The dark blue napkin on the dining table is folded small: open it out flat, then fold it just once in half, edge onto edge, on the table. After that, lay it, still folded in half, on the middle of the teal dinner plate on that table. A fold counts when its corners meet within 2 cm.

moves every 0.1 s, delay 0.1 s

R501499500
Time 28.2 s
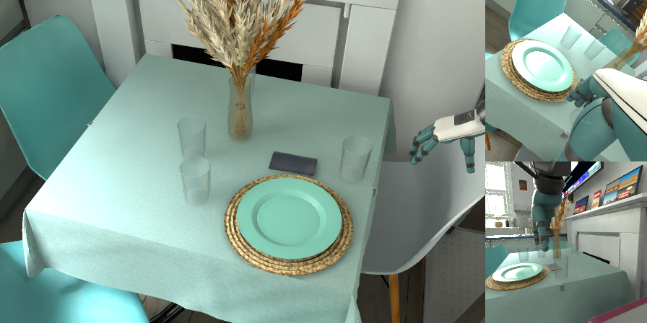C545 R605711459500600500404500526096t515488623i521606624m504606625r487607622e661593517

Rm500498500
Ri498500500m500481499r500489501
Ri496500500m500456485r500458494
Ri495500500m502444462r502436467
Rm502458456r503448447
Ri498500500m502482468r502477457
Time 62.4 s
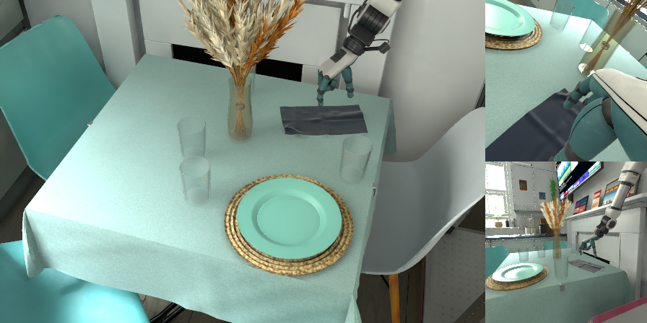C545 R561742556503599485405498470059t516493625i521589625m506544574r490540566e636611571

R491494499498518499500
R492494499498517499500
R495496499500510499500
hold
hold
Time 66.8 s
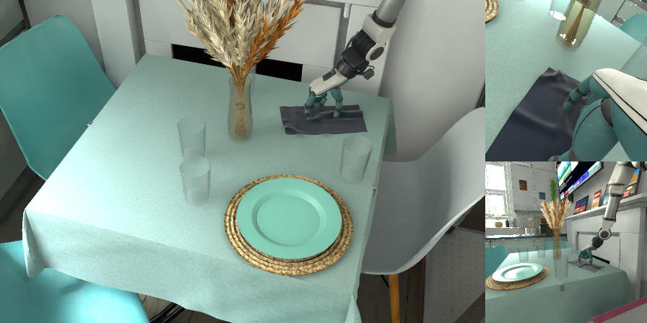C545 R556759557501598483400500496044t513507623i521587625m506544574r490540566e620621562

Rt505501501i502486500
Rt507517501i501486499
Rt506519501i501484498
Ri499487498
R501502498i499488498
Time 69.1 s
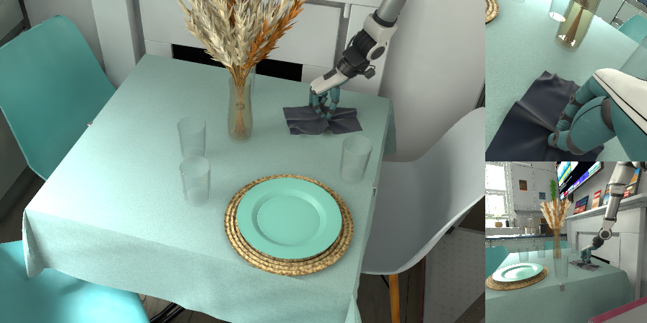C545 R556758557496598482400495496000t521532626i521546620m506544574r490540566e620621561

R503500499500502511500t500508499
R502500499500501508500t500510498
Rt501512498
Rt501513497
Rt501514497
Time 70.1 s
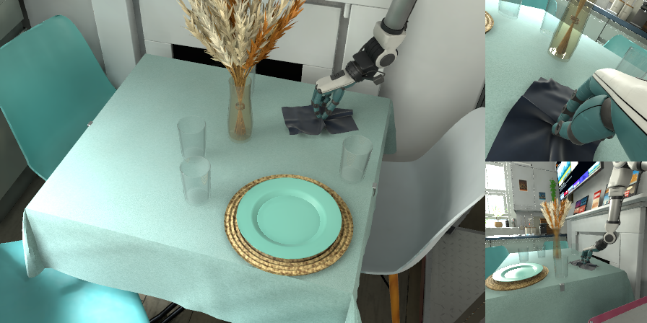C545 R556759557483597482402483498000t523548623i520562624m506544574r490540566e618623559

Ri500513501
Ri501512501
Ri501511500
hold
Ri500504500
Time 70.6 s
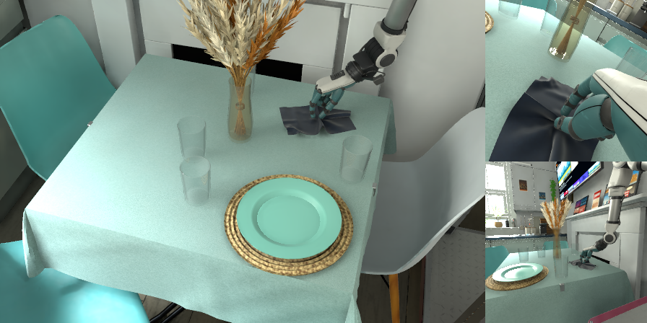C545 R556759557483597482402483498000t523553622i521579626m506544574r490540566e618623559

hold
hold
R500502499500500498500
R500504500501500496500
R500503500501500496500
Rt500501500
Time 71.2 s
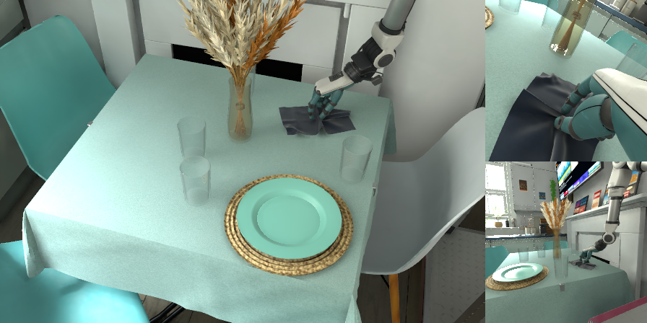C545 R556760557487598482401487498000t524554621i521580626m506544574r490540566e618623559

Rt500505498
Rt501508497
Rt501510496
Ri500491500
Ri501492502
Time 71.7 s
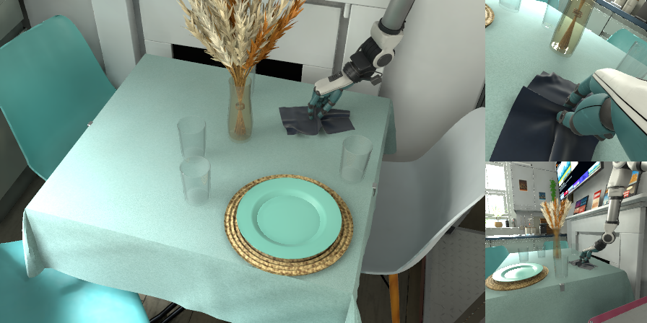C545 R556760557487598483401487498000t525563618i521579626m506544574r490540566e618623559

Rt500502499i502484498
hold
hold
Ri499489497
hold
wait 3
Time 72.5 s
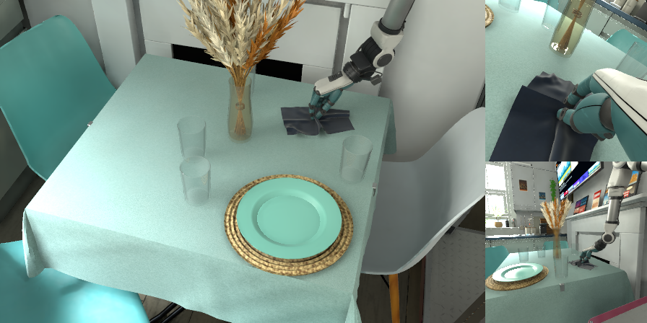C545 R556760558487598483401487498000t526564617i523575626m506544574r490540566e618623559

R501491499
R501482499
R501476499
R501475499
R501473499
R502470499e520481498
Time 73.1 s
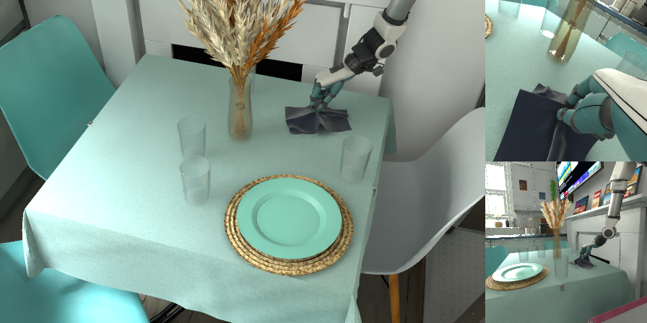C545 R556750557488598483401487498000t526564618i523575626m506544574r490540566e626615559

R503469500e522481498
R503471501500499500500e522483502
R503476503501494500500e518488509
R504484505502489500500e513494514
R505490507503485499500
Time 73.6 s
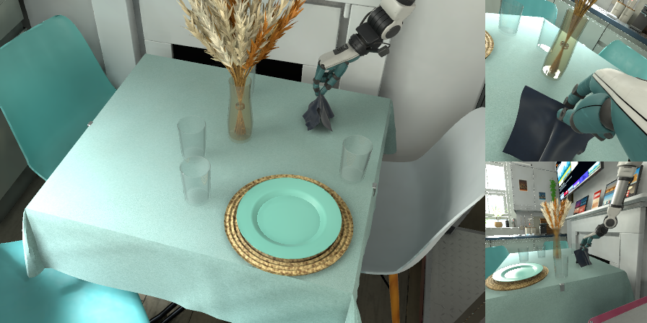C545 R558736559489598483401487492000t526564618i523575626m506544574r490540566e636607561

R505493508504483499500
R505494510504482499500
R506494509504481499500
R506494509505481499500
R506494509505482500500
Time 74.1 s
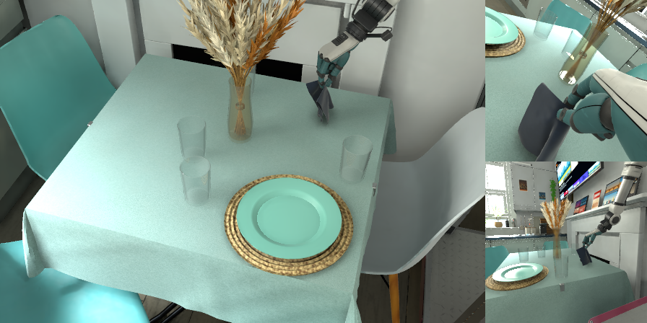C545 R560733564495599488409490460000t526564618i523575626m506544574r490540566e639607568

R507494509504482499500
R506494509504481499500
R506495508504481499500
R506495509504482499500
R506494509504483499500
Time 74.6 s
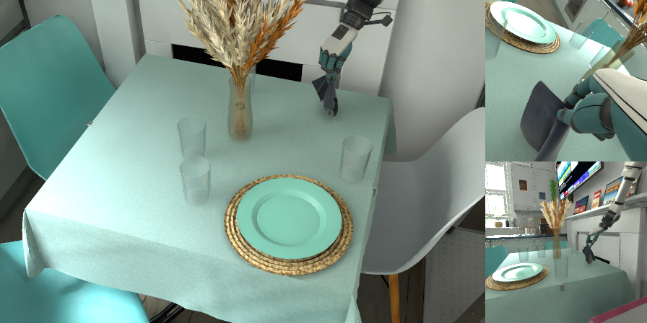C545 R564731570499600495428496431000t526563618i523575626m506544574r490540566e638608569

R505495507504484499500
R504497504503490499500
hold
hold
R500497502
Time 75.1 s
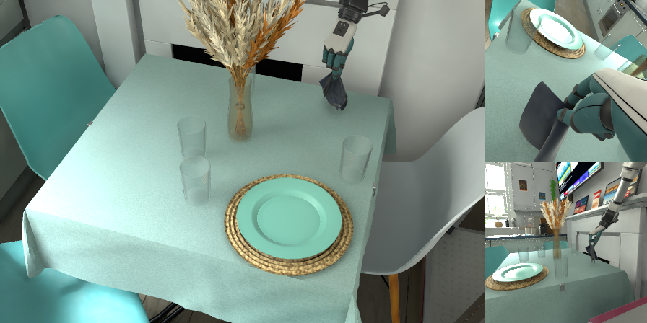C545 R565730572501600500443500418000t526563618i523575626m506544574r490540566e637609568

hold
hold
hold
hold
hold
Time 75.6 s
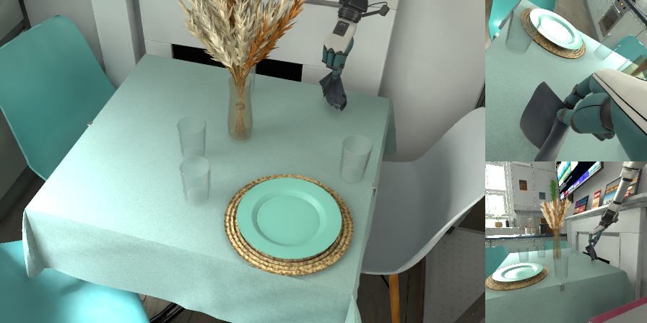C545 R565730572501600500443500418000t526563618i523575626m506544574r490540566e637609568

hold
R500498502
hold
hold
hold
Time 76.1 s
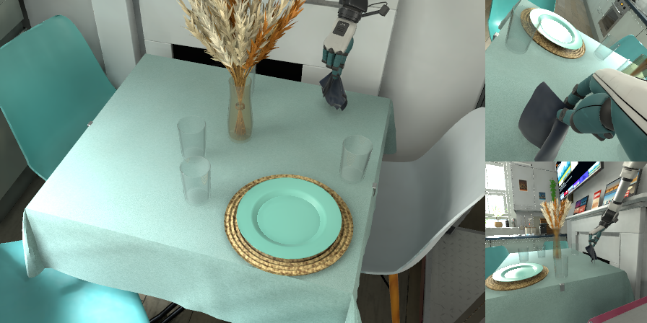C545 R565730572501600500443500418000t526563618i523575626m506544574r490540566e637609568

hold
hold
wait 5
R496503496500502501500
R491509489500503501500
R488512481500503500500
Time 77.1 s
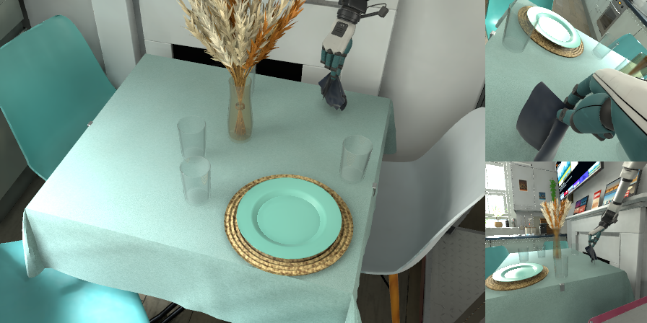C545 R563732570500600500441500419000t526563618i523575626m506544574r490540566e635610568

R486510480500504500500
R485507479
R484504479
R484503478
R484503478
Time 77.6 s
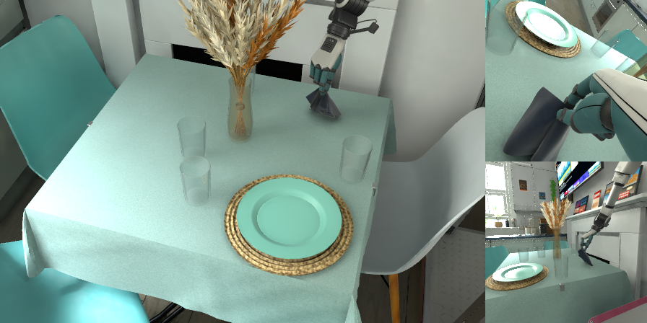C545 R555737560501600500438500422000t526563618i523575626m506544574r490540566e629614564

R484504478
R484507479
R484509480
R485510480
R486511481
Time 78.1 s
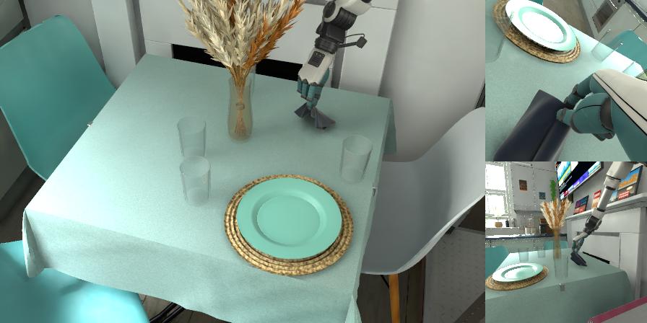C545 R546741549501600500438500422000t526563618i523575626m506544574r490540566e622619560

R486512482
R486514482
R488516482e486515499
R489517485
R490518487
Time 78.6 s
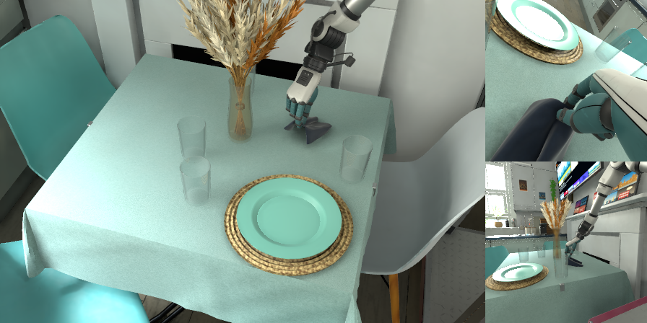C545 R538750540501600500438500422000t526563618i523575626m506544574r490540566e614627557

R492518489
R495516492
R498509495
hold
hold
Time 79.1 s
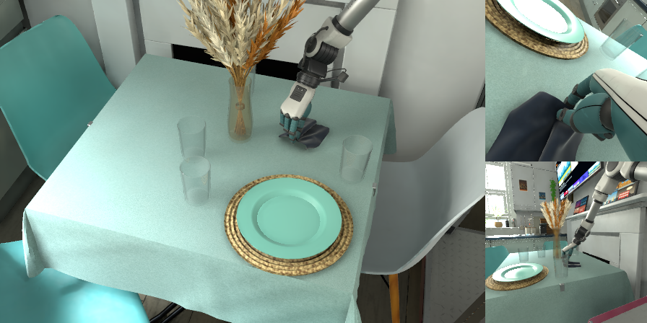C545 R536757536500600500438500422000t526563618i523575626m506544574r490540566e610632557

hold
Ri498512501
Ri498515500
Ri498515500
hold
hold
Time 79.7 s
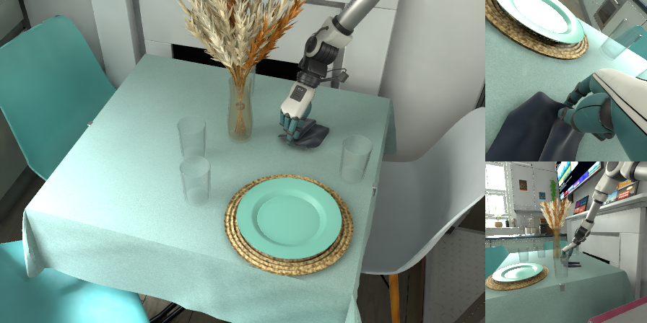C545 R536757536500600500438500422000t525565617i521590626m506544574r490540566e610632557

hold
hold
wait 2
R501490500
R501480500
R502477501
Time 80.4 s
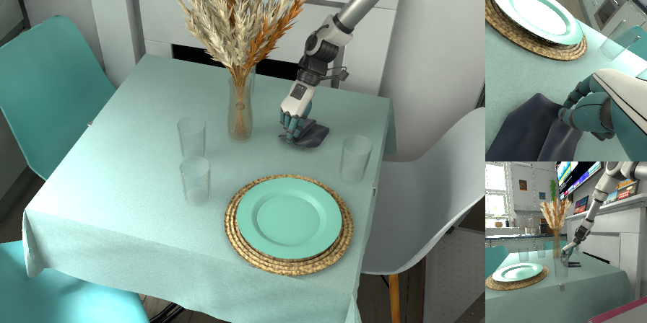C545 R536753536500600500438500422000t525565617i521590626m506544574r490540566e612629556

R504479504501500500500
R508481513503502498500
R512484521505504495500
R515487526507504494500
R516489528507504494500
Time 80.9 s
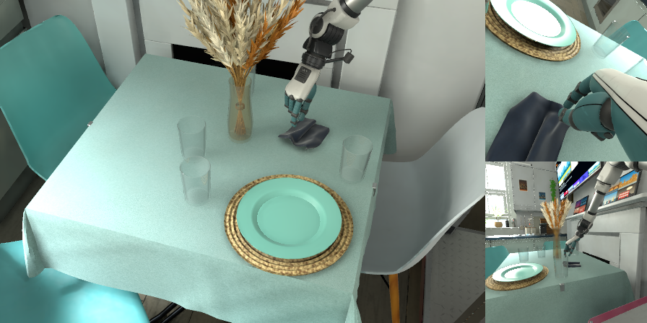C545 R540745545506600506435508425000t525565617i521590626m506544574r490540566e617622552

R514491525506504495500e506492495
R510493517505503496500e504495497
R506496509
hold
hold
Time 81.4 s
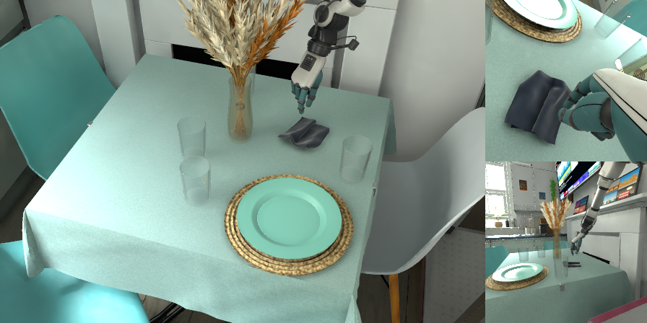C545 R545742554512599512432517428000t525565617i521590626m506544574r490540566e620619550

hold
Rt498488503i500499499
Rt499490502
Rt499489502i500499500
Rt499484503
Rt498482504
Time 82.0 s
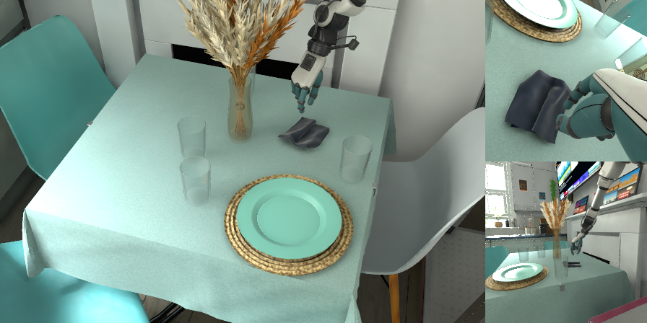C545 R545742554512599512432517428000t524554619i521590625m506544574r490540566e620619550

Rt498480504
Rt497480504
Rt498486502
hold
hold
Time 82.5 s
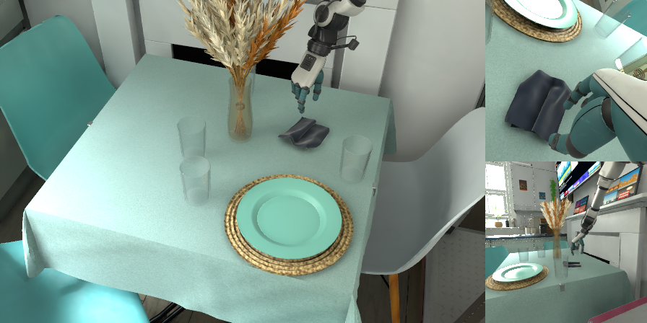C545 R545742554512599512432517428024t520527625i521589626m506544574r490540566e620619550

hold
hold
R495506496497500503500
R489515492494499506500
R487520491492499507500
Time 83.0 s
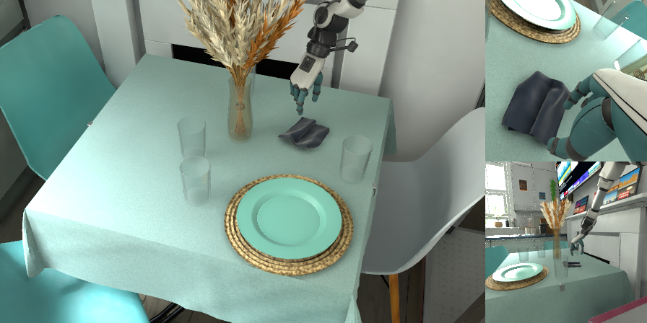C545 R542746552508599508432511427026t520525625i521589626m506544574r490540566e618622554

R487522490491499508500
R491522493494499506500
R496518497
R499514498
R501510499
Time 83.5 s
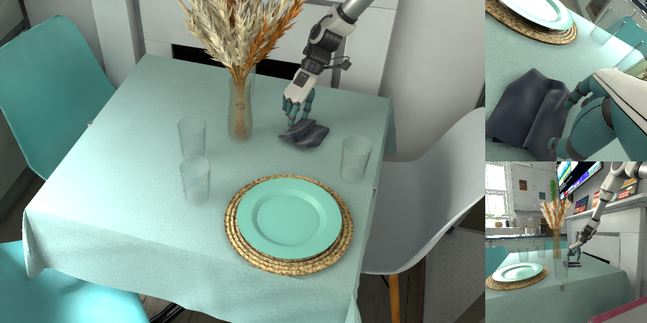C545 R538757549500600500433500426026t520525625i521589626m506544574r490540566e613631563

R501508499
R501507499
R501505499
R501505499
hold
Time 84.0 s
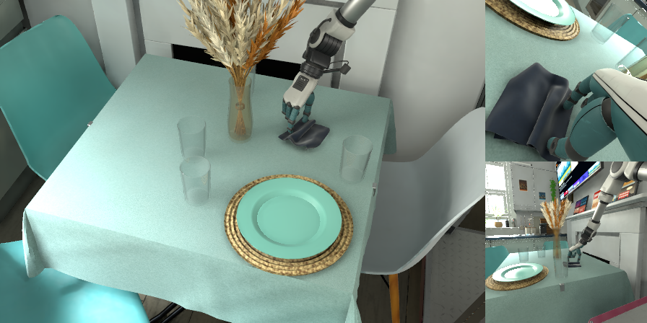C545 R538758549500600500433500426026t521525624i521589626m506544574r490540566e612632563

hold
R496505504
R491505508
R489505511
R489504512
R488504512
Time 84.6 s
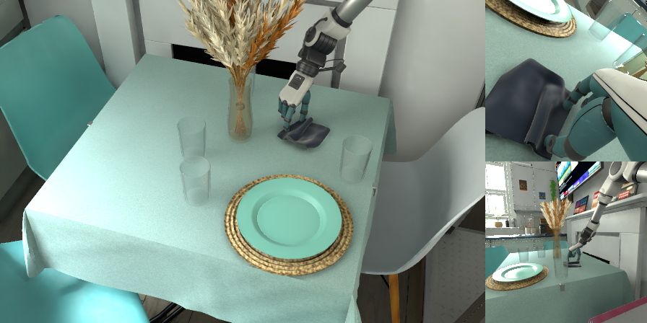C545 R534759552501600500433500426025t526527624i521589626m506544574r490540566e610635563

R488504512
R489504512
R490504511t492496501
R494504507t489494502
Rt486492502
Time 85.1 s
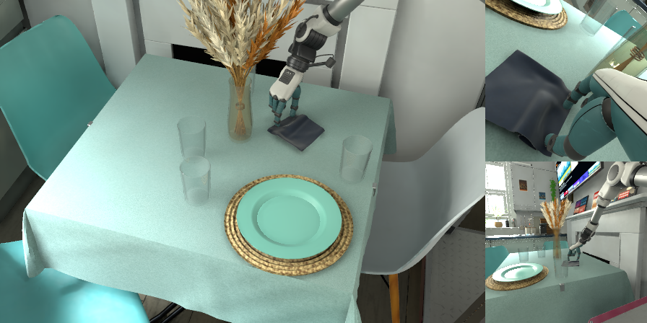C545 R528759558500600499433500426024t525527624i521590626m506544574r490540566e608639564

R501504502t484491501
Rt485491500
hold
hold
hold
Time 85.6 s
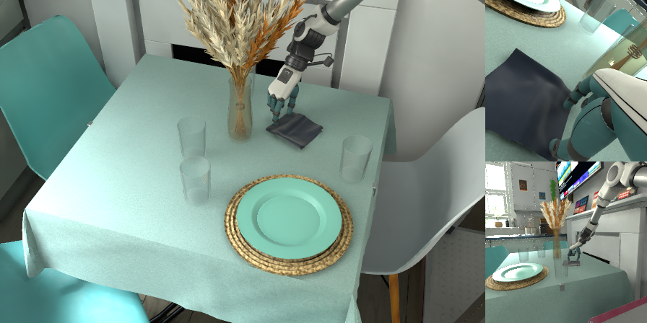C545 R528759558500600500433500426027t516524624i521589626m506544574r490540566e608639563

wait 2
R501495502e502499505
R501486501
R501479497
R501479492
R501482484
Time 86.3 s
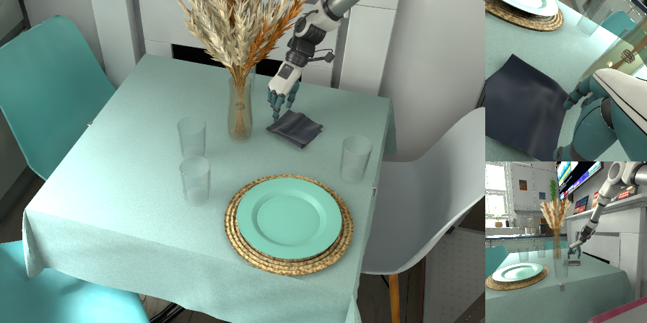C545 R528753558500600500433500426034t509518625i521589626m506544574r490540566e610634562

R502487475
R503490467
R503492465
R502495471
R502496477
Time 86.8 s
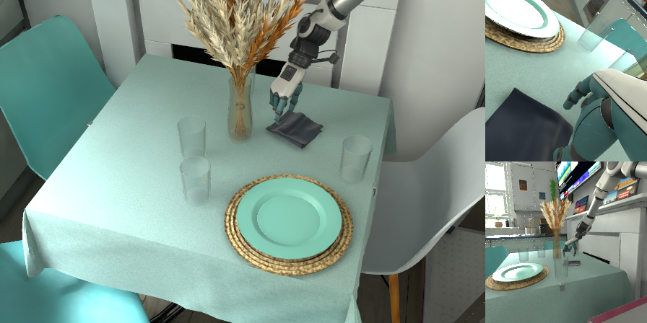C545 R529748543500600500433500426034t509518625i521589626m506544574r490540566e612629554

R502497488
R501497496
hold
hold
Rt503503501i500504500
Rt509519501
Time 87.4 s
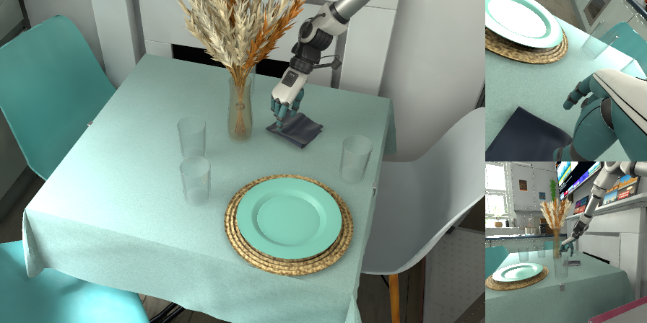C545 R529747539500600500433500426034t509518625i521590626m506544574r490540566e612628553

Rt510520500
Rt508516499
Rt505507499
hold
hold
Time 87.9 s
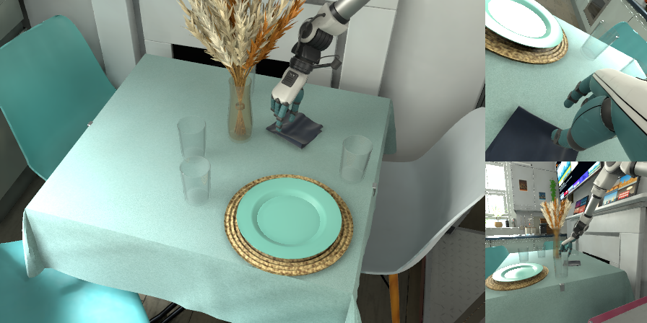C545 R529747539500600500433500426015t521538625i521593626m506544574r490540566e612628553

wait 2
R510499503502500499500
R520499507503500497500e507492501
R528500511505500495500e509488499
R533500513506500495500
R536500513506500494500
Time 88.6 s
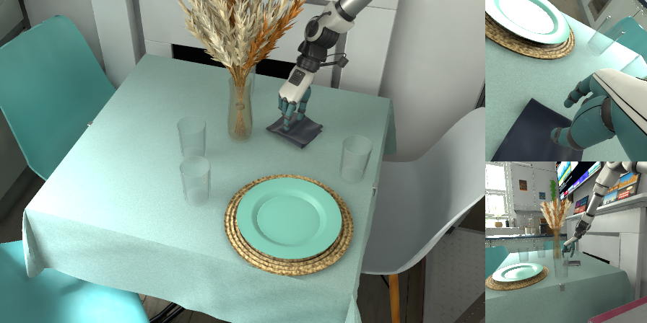C545 R540748544506600507433509426015t521538625i521593626m506544574r490540566e616623552

R533502512506500494500
R523508508504500496500
R512513504502500498500
R505514501
R501511499
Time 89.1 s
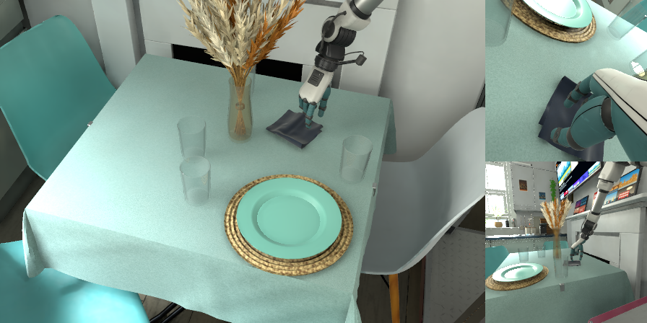C545 R551753548512599512434517427015t521538625i521593626m506544574r490540566e617622552

R500508499
R501507499
R501503499
hold
hold
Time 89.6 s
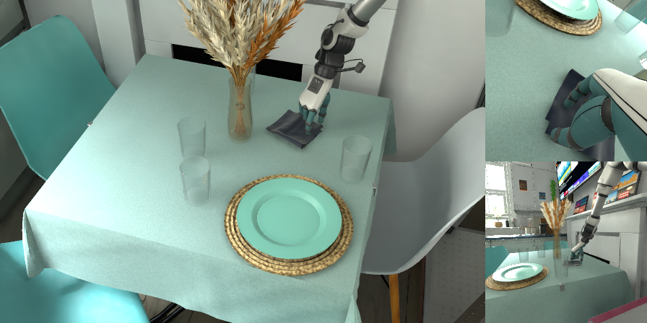C545 R551757548512599512434517427015t521538625i521593626m506544574r490540566e616624553

R500499496
R499499492
R499499490
R499499490
hold
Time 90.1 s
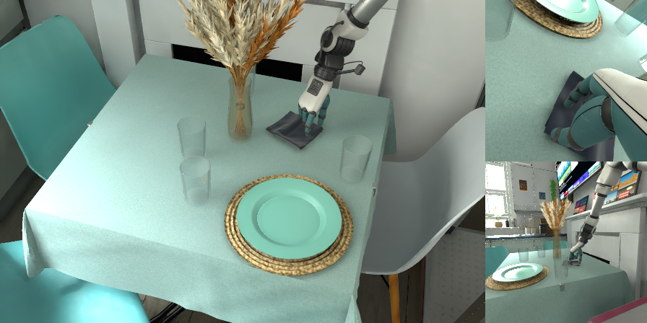C545 R550757545512599512434517427015t521538625i521592626m506544574r490540566e615624551

hold
hold
R501490499
R500482499
R498479498
R494482497500501501500
